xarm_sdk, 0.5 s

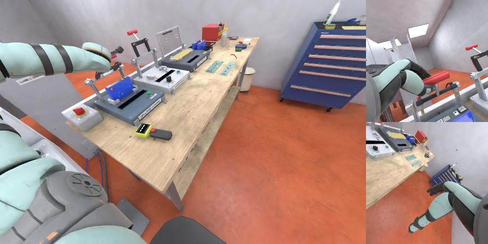R 402 57 431, 0 0 -100, 100 0 0, 81, tips 13 -10 103, 18 89 104, 3 89 105. L 475 673 264, 57 49 -66, 1 -80 -60, 12, tips 11 -28 104, 18 -54 105, 4 -52 104. Camera 156 49 428, 57 42 -71, 52 -85 -9
right.set_servo_cartesian([402.3, 57.0, 430.9, -179.8, 0.2, 90.0])
right.set_gripper_position(850)
right.move_thumb(12.6, -10.2, 103.3)
right.move_index(17.8, 89.0, 104.3)
right.move_middle(3.4, 89.5, 105.3)
left.set_servo_cartesian([474.8, 673.4, 264.4, -137.8, -27.4, -22.0])
left.set_gripper_position(128)
left.move_thumb(11.1, -27.9, 104.2)
left.move_index(17.6, -53.7, 105.1)
left.move_middle(3.7, -51.5, 104.2)

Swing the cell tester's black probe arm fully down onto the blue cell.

right.set_servo_cartesian([401.9, 56.2, 431.1, -179.9, 0.1, 90.0])
left.set_servo_cartesian([474.7, 640.4, 208.1, -132.9, -25.5, -24.4])
left.set_gripper_position(1)
left.move_thumb(16.5, -45.0, 97.2)
left.move_index(17.3, -39.8, 100.5)
left.move_middle(3.7, -49.7, 103.1)
